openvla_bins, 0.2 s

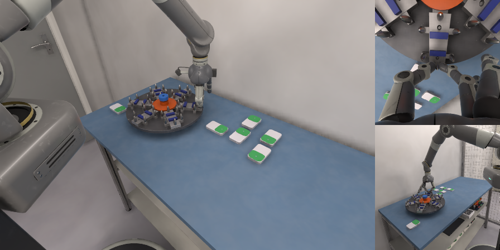R 59 -104 902, 5 79 61, 17 -61 78, 5, tips 0 -16 175, 30 107 170, 0 13 177, -30 106 171. Base. Camera 556, -5 -79 -61

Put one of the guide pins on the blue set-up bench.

128 126 127 128 128 128 0 128 128 128 128 125 129 128 128 128 128 124 130 128 128 128
